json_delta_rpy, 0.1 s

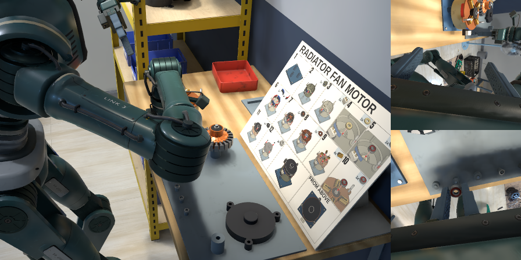R 319 -138 63, 0 0 -100, -1 -100 0, 21. L 289 247 178, 19 -79 -59, -24 -62 75, 110. Base. Camera 139 -965 711, 24 78 -57, 96 -29 1

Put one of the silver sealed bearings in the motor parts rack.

{"right": {"position": {"x": 0.0, "y": -0.1, "z": -5.4}, "grip": 0.09}}
